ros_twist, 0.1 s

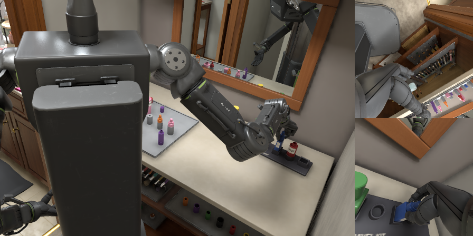R 166 -741 917, 2 -5 -100, 18 -98 6, 19, tips 12 21 104, 19 52 106, 6 54 105, -9 36 47, -18 35 43. L 146 114 815, 64 -73 22, -5 25 97, 81, tips 13 10 103, 18 -89 104, 3 -90 105, -11 -90 102, -24 -88 86. Base. Camera -620 -2 1621, 78 -28 -56, -28 -96 8

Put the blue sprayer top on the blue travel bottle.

right_twist: {linear: {x: -0.003, y: 0.005, z: 0.001}, angular: {x: 0.08, y: 0.12, z: 1.77}}
right_gripper: {position: 0.032}
right_thumb: {thumb_x: 0.000, thumb_y: -0.014, thumb_z: 0.000}
right_index: {index_x: 0.000, index_y: 0.036, index_z: 0.000}
right_middle: {middle_x: 0.000, middle_y: 0.024, middle_z: 0.000}
right_ring: {ring_x: 0.000, ring_y: -0.006, ring_z: 0.011}
right_little: {little_x: -0.002, little_y: -0.005, little_z: 0.010}
left_twist: {linear: {x: -0.004, y: 0.002, z: 0.001}, angular: {x: 0.00, y: 0.00, z: 0.00}}
left_gripper: {position: 0.081}
left_thumb: {thumb_x: 0.000, thumb_y: 0.000, thumb_z: 0.000}
left_index: {index_x: 0.000, index_y: 0.000, index_z: 0.000}
left_middle: {middle_x: 0.000, middle_y: 0.000, middle_z: 0.000}
left_ring: {ring_x: 0.000, ring_y: 0.000, ring_z: 0.000}
left_little: {little_x: 0.000, little_y: 0.000, little_z: 0.000}
cmd_vel: {linear: {x: 0.000, y: 0.000}, angular: {z: 0.00}}
